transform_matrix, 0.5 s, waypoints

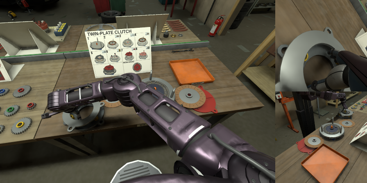R 442 204 899, -29 -13 -95, 95 8 -30, 81, tips 21 17 106, 21 117 86, 5 122 93, -9 114 89, -32 103 72. Base. Head -13 52. Camera 126 -17 1433, 60 -14 -79, -23 -97 0
matrix: -0.119 0.950 -0.288 0.442 0.988 0.083 -0.134 0.204 -0.103 -0.301 -0.948 0.899; gripper: 0.081; thumb: 0.021 0.017 0.106; index: 0.021 0.117 0.086; middle: 0.005 0.122 0.093; ring: -0.009 0.114 0.089; little: -0.032 0.103 0.072
base: 0.000 0.000 0.000
head: -0.231 0.907

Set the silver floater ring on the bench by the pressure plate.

matrix: -0.119 0.949 -0.291 0.441 0.988 0.083 -0.133 0.205 -0.102 -0.303 -0.947 0.901; thumb: 0.028 0.011 0.105; index: 0.021 0.117 0.085; ring: -0.010 0.115 0.089
